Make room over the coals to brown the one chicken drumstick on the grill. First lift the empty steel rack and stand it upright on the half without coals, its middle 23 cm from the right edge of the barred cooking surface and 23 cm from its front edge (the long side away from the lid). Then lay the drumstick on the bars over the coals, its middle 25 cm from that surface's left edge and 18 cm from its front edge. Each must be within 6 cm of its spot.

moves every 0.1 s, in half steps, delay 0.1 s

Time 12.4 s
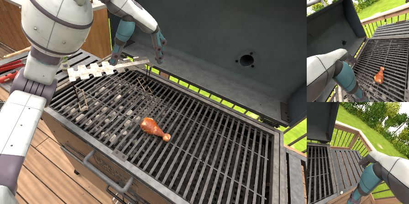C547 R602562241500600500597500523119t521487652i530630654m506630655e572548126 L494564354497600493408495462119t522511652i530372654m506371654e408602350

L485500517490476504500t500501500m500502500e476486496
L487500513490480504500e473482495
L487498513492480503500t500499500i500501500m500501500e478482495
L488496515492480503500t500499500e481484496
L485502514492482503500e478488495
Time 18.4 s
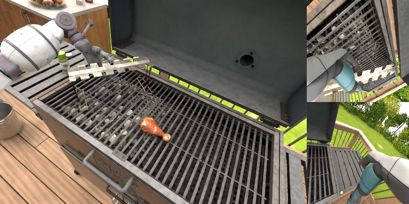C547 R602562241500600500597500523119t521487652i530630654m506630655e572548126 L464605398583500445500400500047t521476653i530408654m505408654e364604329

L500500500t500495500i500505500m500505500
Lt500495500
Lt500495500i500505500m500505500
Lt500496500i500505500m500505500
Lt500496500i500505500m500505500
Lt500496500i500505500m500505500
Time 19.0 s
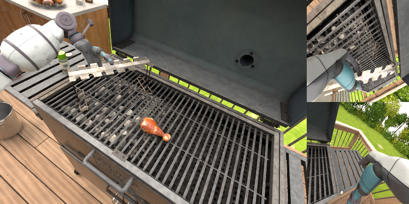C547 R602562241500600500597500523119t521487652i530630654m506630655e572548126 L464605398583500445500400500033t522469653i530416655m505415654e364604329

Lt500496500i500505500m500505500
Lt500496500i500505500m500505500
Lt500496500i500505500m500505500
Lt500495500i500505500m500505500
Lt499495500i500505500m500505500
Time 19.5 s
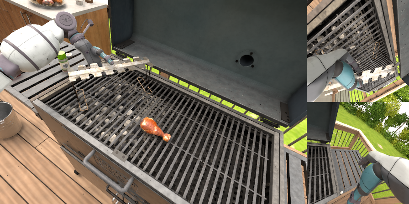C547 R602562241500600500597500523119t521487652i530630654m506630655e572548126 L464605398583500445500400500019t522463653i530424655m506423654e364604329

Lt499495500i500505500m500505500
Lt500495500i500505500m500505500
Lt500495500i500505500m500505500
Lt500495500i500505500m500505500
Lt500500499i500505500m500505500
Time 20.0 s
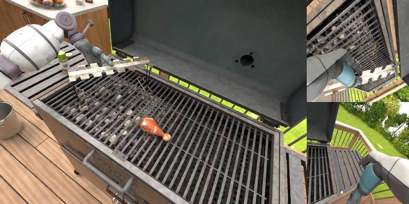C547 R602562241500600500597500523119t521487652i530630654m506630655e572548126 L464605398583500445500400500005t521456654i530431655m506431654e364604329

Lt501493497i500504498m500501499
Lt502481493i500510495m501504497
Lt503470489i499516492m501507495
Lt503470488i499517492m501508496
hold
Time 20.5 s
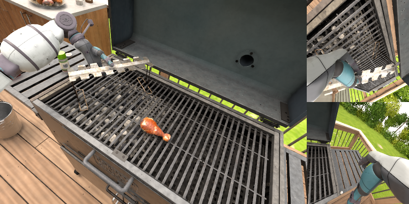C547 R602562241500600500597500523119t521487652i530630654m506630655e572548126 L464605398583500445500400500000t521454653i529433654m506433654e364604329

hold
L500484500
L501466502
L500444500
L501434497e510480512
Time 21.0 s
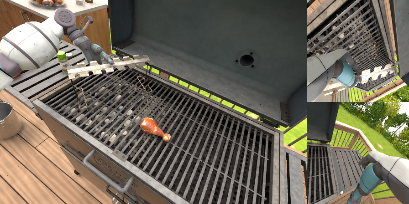C547 R602562242500600500597500523119t521487652i530630654m506630655e572548126 L464599398583500445500400500000t521453652i528433654m506432654e365603330

L501430497
L501438497
L502462499
L500486500
Lt504474489i501519492m500510495
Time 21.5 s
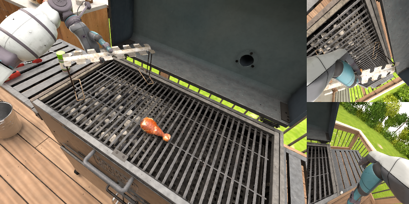C547 R602562242500600500597500523119t521487652i530630654m506630655e572548126 L464587398583500445500400500000t521453652i528433654m506432654e367600332

hold
L505498497
L524492482
L550488466500498500500
L570486453
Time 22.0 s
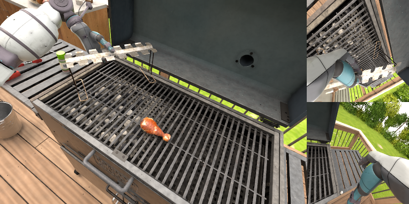C547 R602562242500600500597500523119t521487652i530630654m506630655e572548126 L469586394584500445500400500000t523453653i533433654m505432654e367600332

L580488447500496500500e497498499
L587490443499496498500e499496498
L589494439499494498500
L591496438
L594496438500496500500
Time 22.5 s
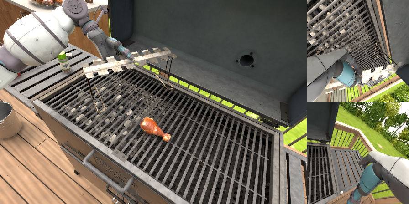C547 R602562242500600500597500523119t521487652i530630654m506630655e572548126 L491584380586500448500400500000t523453653i533433654m505432654e368600333

L595496440500494500500
L595496440e521488515
L592496440500496500500
L591500438498494501500
L593500437
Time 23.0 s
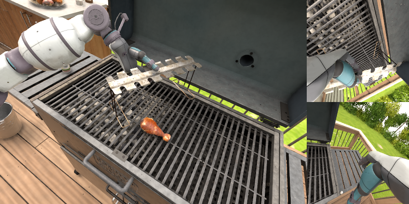C547 R602562241500600500597500523119t521487652i530630654m506630655e572548126 L515584364588500452500400500000t523453653i533433654m505432654e374598337

L593500437499494498500
L593500437
L594500438500494500500e548480524
L592500440e552478526
L592500440500496500500
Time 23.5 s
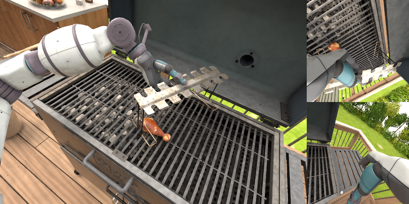C547 R602562242500600500597500523119t521487652i530630654m506630655e572548126 L538584349589500455500400500000t523453653i533433654m505432654e386594343

L591500442499494498500
L592502444
L593506441500496500500t501473489i496519491
L593516441500496500500
L583536448500496500500
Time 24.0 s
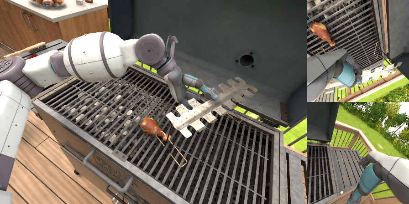C547 R602562242500600500597500523119t521487652i530630654m506630655e572548126 L562586334591500458500400501000t523453653i533434654m505432654e404591349

L568556457
L541570472
L521570484
L507560496
L502546499500498500500t502473489m501511494
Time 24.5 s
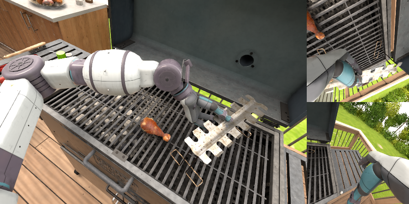C547 R602562242500600500597500523119t521487652i530630654m506630655e572548126 L572601327591500459500400501000t523453653i533434654m505432654e410591351

L500526500
L499510498
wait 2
Lt501479492i496516492m501508496
Lt500493498i498505498m500503499
Lt500501500i501500500m500499500
Li501499500
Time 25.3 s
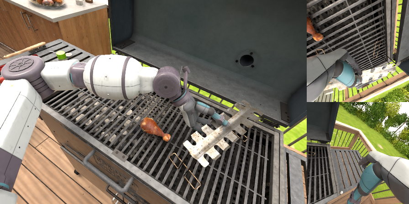C547 R602562242500600500597500523119t521487652i530630654m506630655e572548126 L572605327592500460500400501002t523455653i532433654m505432654e410591351

Li501499500m500499500
Lt500500499i500499500m500499500
Lt500502500i501497500m500497500
Lt499507500i500491500m500492500
Lt499511500i498489500m500489500
Lt499508500i497490500m500491500
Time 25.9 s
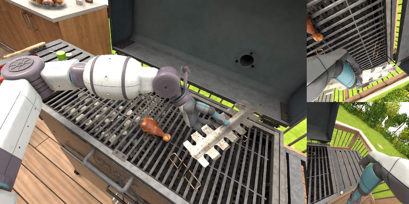C547 R602562241500600500597500523119t521487652i530630654m506630655e572548126 L572605327592500460500400501014t523460653i534426654m505426654e410591351

Li497495500
hold
hold
hold
L473502510t499502500i499497500m500497500
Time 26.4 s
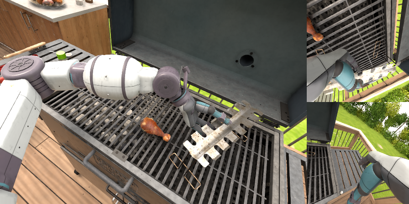C547 R602562241500600500597500523119t521487652i530630654m506630655e572548126 L572605327592500460500400501027t522466653i530419654m505419654e410591351

L443502522
L414500536t500505500i500494500m500494500
L406498538502504503500t500502500i500498500m500498500
L423498532506514510500t500504500i500496500m500496500
L450498522510524520500i500498500
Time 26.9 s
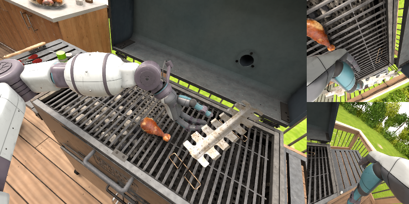C547 R602562241500600500597500523119t521487652i530630654m506630655e572548126 L554605334590503457503400499037t521470653i530413654m505413654e394594346

L470498516512530523500t500506500i500495500m500495500
R503502501 L477498512515530524500t500502500i500498500m500498500
L478494509516530521500t500504500i500496500m500496500
L479494508516530521500t500502500i500498500m500498500
L481496507517530523500t500505500i500495500m501495500
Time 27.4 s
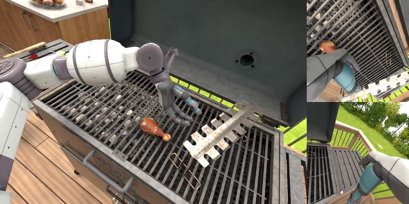C547 R602562241500600500597500523119t521487652i530630654m506630655e572548126 L545605337574525438519403484048t521476653i530408654m505408654e400593348

L483498506518530522500t500502500i500498500m501498500
L482498505520530520500t500505500i500496500m500496500
L480498506521530518500t500502500i500499500m500499500
R498500501 L479496504522530517500t500505500i500496500m500496500
L479498504522530517500t500501500i500498500m500499500
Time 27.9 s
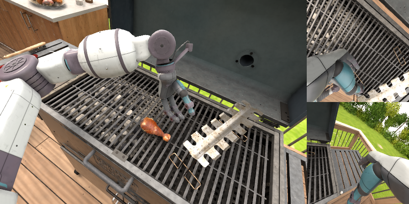C547 R602562241500600500597500523119t521487652i530630654m506630655e572548126 L539606338551547428528412462057t521481653i530404654m506403654e410590351

L482498502524530516500t500504500i500495500m500496500
L482498502523530514500t500501500i500499500m500499500
L481498500525530513500t500505500i500496500m500496500
L478498499525530510500t500502500i500499500m500499500
L478498499525528510500t500504500i500496500m500496500
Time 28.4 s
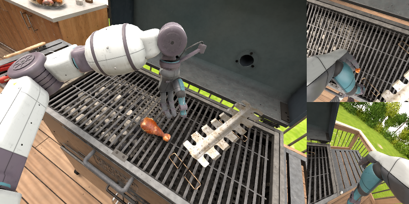C547 R602562242500600500597500523119t521487652i530630654m506630655e572548126 L532606339526567430524425438066t521485653i530399654m506399654e416588352

L479498501525528510500t501501500i500499500m500499500
L479500501526530507500t501504500i500496500m500496500
L477504501527530505500t500507500i500494500m500493500
L477504501527528505500t500510500i500491500m500490500
L477504501527528505500t500510500i500490500m500490500
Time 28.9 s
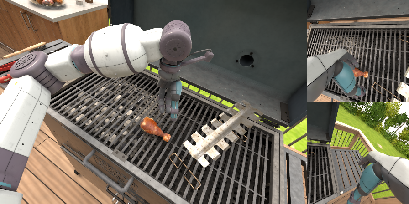C547 R602562241500600500597500523119t521487652i530630654m506630655e572548126 L526607340506582443509443418081t521493653i530391654m506391654e417587352

L478504499525528503500
R500500500 L476504499526528500500
L475506497527528497500
L475506497527530497500
L475508497524528497500
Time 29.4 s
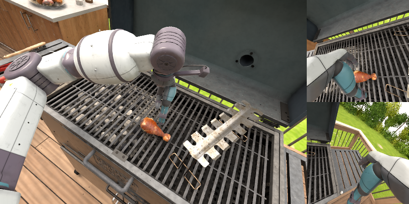C547 R602562241500600500597500523119t521487652i530630654m506630655e572548126 L519609340495593465486464408094t521499653i530385654m506385654e411589351

L475510497526528496500
Re500502500 L475512497525528494500e449510487
L475512497523528492500
L475514497524530489500
L476514499524530489500
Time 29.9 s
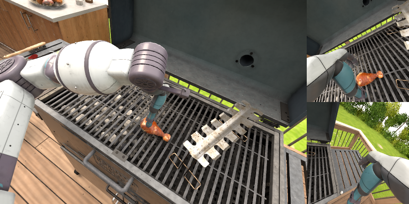C547 R602562242500600500597500523119t521487652i530630654m506630655e572548126 L513612341494599488461486409094t521499653i530385654m506385654e399592348

L480516498520524490500
L486514500515520490500
L491510501510512494500
L496504500
R502500499
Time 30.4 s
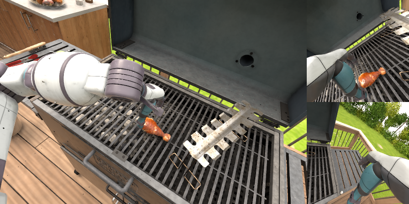C547 R602562242500600500597500523119t521487652i530630654m506630655e572548126 L509615341499600501448500415094t521499653i530385654m506385654e388595344

L502500499
hold
hold
L503528501
L504556500
L504574500
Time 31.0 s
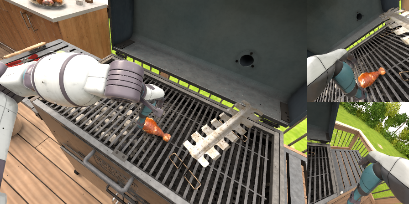C547 R602562241500600500597500523119t521487652i530630654m506630655e572548126 L510618341499600500448500415094t521499653i530385654m506385654e387596344

L504574500499500498500e480498491
L503566501
L500550500
L500528500
hold
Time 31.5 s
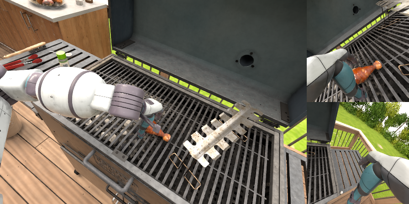C547 R602562241500600500597500523119t521487652i530630654m506630655e572548126 L511634341499600500448500415094t521499653i530385654m506385654e384595342

L500502500
Lt500496500i500503500m500502500
Lt500493500i500506500m500505500
Lt500493500i500506500m500505500
Lt500494500i500506500m500505500
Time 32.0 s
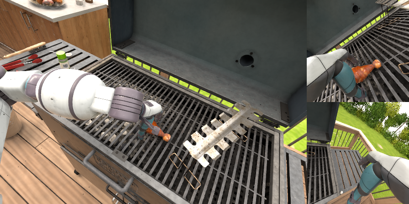C547 R602562241500600500597500523119t521487652i530630654m506630655e572548126 L511635341500600500448500415085t522494653i530389654m506388654e384596342

Lt500494500i500506500m500505500
Lt500495500i500506500m500505500
Lt500495500i500506500m500505500
Lt500495500i500505500m500505500
Li500505500m500505500
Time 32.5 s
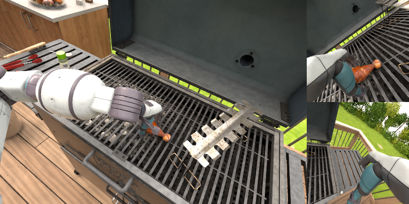C547 R602562241500600500597500523119t521487652i530630654m506630655e572548126 L511635341500600500448500415069t522486653i530398654m506396654e384596342

Lt500496500i500505500m500505500
Lt500496500i500505500m500505500
Lt500496500i500505500m500505500
Lt500496500i500505500m500505500
Lt500496500i500499500m500505500
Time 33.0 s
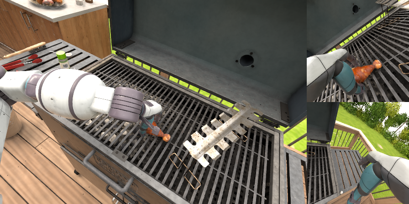C547 R602562241500600500597500523119t521487652i530630654m506630655e572548126 L511635341500600500448500415056t522480653i530406654m506404654e384596342

Lt500501500m500504500
Lt500500501i500501500m500499500
Lt500496500i500505500m500500499
Lt500491499i500507499m500501499
Lt500491499i500506500m500503500
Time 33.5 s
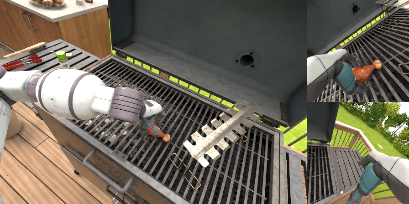C547 R602562241500600500597500523119t521487652i530630654m506630655e572548126 L511635341500600500448500415053t522479653i530407655m506406654e384596342

Li500505499
Lt501491499i500507499m500504500
Lm500504499
hold
L500496500
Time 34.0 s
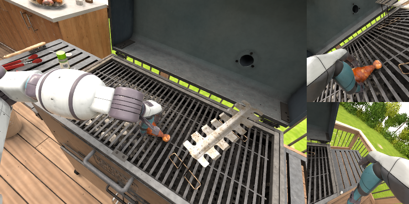C547 R602562241500600500597500523119t521487652i530630654m506630655e572548126 L511635341500600500448500415050t521478653i530408654m506407654e384596342

L500478500
L497460502
L484452512
L473456522
R498500501 L477472517
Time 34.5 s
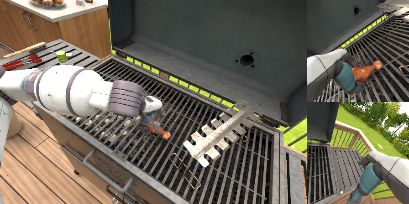C547 R602562241500600500597500523119t521487652i530630654m506630655e572548126 L509627343500600500448500415049t522478653i530408654m506408654e382597341

hold
hold
R502500499
L497498502
Re500502500 L476498518e473498487
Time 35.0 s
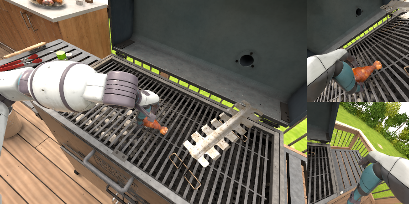C547 R602562241500600500597500523119t521487652i530630654m506630655e572548126 L507625344500600500448500415049t522478653i530408654m506408654e381597341

L451498535
R498500501 L430498551
L420494557
L414494559e423520445
L411494561e426518443
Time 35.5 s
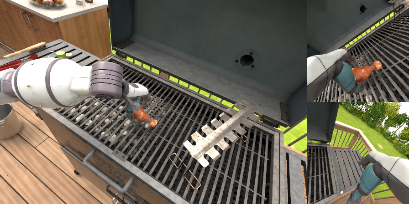C547 R602562242500600500597500523119t521487652i530630654m506630655e572548126 L492624355500600500448500415049t522478653i530408654m506408654e364601330

R502500499 L412496563e431518444
L410498564e440520446
L412502563e448518448
L416510558e451518448
L432528543
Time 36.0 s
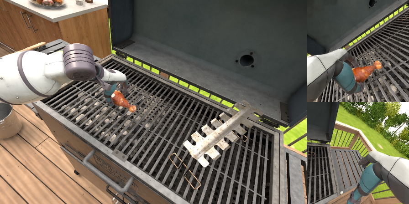C547 R602562242500600500597500523119t521487652i530630654m506630655e572548126 L470624371500600500448500415049t522478653i530408654m506408654e349606316

R499500498 L453542530
L475546516
L492538505
L500522500
hold
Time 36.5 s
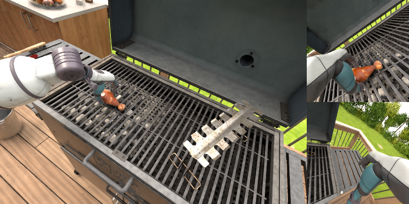C547 R602562242500600500597500523119t521487652i530630654m506630655e572548126 L461634377500600500448500415049t522478653i530408654m506408654e344609311

hold
R500500500
L500500500t501493499i500505499m500502500
Lt500498500i500502500m500501500
Lt500501500i500499500m500499500
hold
Lt500501500i500499500m500499500
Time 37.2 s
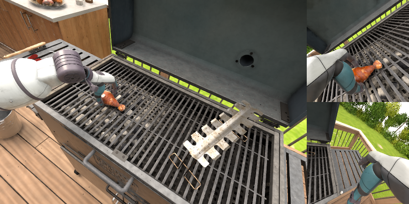C547 R602562241500600500597500523119t521487652i530630654m506630655e572548126 L461634377500600500448500415053t521479653i530407654m506406654e344609310

Li500499500m500499500
Lt500503500i500497500m500497500
Lt500507500i500492500m500492500
Lt500511500i500490500m500488500
Lt500507500i500492500m500492500
hold
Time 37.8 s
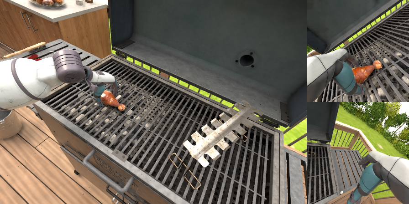C547 R602562241500600500597500523119t521487652i530630654m506630655e572548126 L461634377500600500448500415071t521488653i530398655m506396654e344609310

hold
L500496500i500499500
L500476500t500504500i500495500m500496500
L500452500t500507500i499492500m500493500
L501426497t500509500i499491500m500491500e512482519
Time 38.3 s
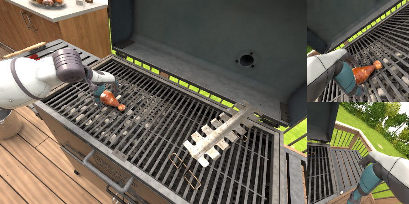C547 R602562242500600500597500523119t521487652i530630654m506630655e572548126 L461631377500600500448500415079t521491653i530392655m506392654e345608311

L500410496i500494500e515476524
L494402487
L486404478
L476414458
L469426444
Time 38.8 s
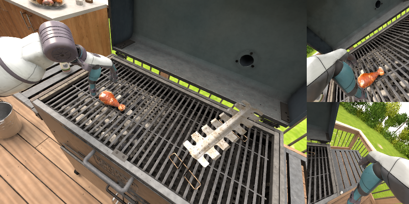C547 R602562241500600500597500523119t521487652i530630654m506630655e572548126 L459608373500600500448500415094t521499653i530385655m506385654e348605315

Re500500500 L466442439e486494485
L469458447
L480478468
L493494488
hold
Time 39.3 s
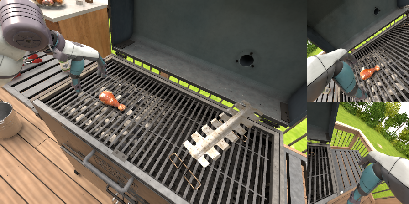C547 R602562241500600500597500523119t521487652i530630654m506630655e572548126 L452597361500600501448500415094t521499653i530385655m506385654e345604312

hold
hold
hold
hold
hold
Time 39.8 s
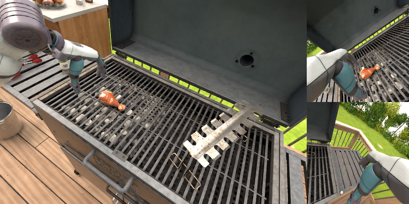C547 R602562241500600500597500523119t521487652i530630654m506630655e572548126 L452597361500600500448500415094t521499653i530385655m506385654e345604312

hold
hold
hold
hold
hold
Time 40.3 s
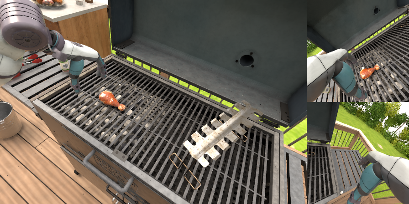C547 R602562241500600500597500523119t521487652i530630654m506630655e572548126 L452597361500600500448500415094t521499653i530385655m506385654e345604312

hold
hold
hold
hold
